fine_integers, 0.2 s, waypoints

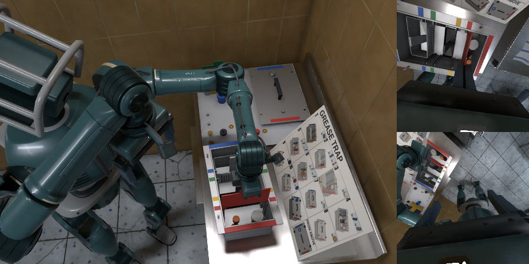R 351 29 562, 0 0 -100, 0 -100 0, 110. L 489 203 241, 0 0 -100, 68 -73 0, 2. Base. Camera 657 -166 1144, -37 42 -83, 82 57 -7
35115,2876,56198,-31403,7,-2,11000,48908,20327,24138,29187,11510,19,235,0,0,0

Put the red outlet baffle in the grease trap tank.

35102,2862,56204,-31404,8,-7,11000,48905,20328,22438,29155,11556,52,0,-17,-17,2
